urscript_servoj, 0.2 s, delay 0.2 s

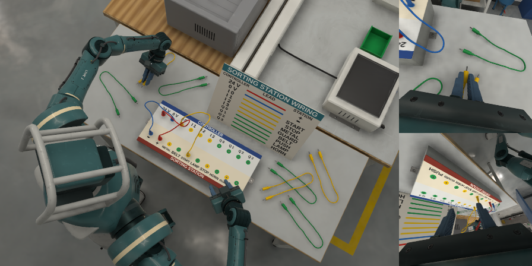R joints 46 81 -65 126 99 -46 -41, 359 -206 186, 17 62 -77, -96 26 0, 50. L joints 74 40 -114 50 117 -93 17, 412 366 49, -61 -14 -78, -21 98 -1, 10. Torso joints 473. Base. Camera 179 -304 1511, 18 22 -96, 79 -61 1
servoj([0.8004, 1.4061, -1.1290, 2.2054, 1.7303, -0.8017, -0.7238]) # right
rq_move(140) # right
servoj([1.2965, 0.6975, -1.9869, 0.8772, 2.0340, -1.6280, 0.3002]) # left
rq_move(231) # left
set_torso([0.473])
set_base([0.000, 0.000, 0.0000])

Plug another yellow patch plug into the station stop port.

servoj([1.3306, 0.6879, -2.0122, 0.9614, 1.9141, -1.6285, 0.1880]) # left
rq_move(255) # left
set_base([0.000, 0.000, -0.0002])
